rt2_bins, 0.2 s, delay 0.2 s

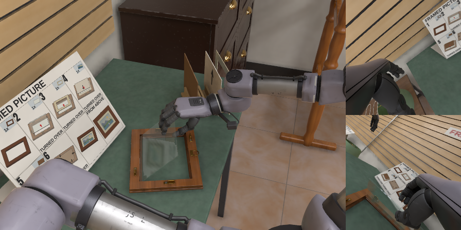R 526 -149 964, 55 22 -80, 68 44 59, 24, tips 15 26 123, 22 65 125, 5 65 125, -12 64 122, -32 65 109. L 592 425 1119, 0 0 -100, -100 0 0, 96, tips 15 12 123, 26 -105 124, 5 -106 125, -16 -106 122, -40 -102 103. Camera 247 604 1667, 26 -74 -62, -94 -33 -1

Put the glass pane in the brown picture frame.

0 127 128 126 128 129 128 131 128 124 128 128 130 128 128 130 128 128 131 128 127 130 128 128 128 128 128 128 128 0 128 128 128 128 128 128 128 128 128 128 128 128 128 128 128
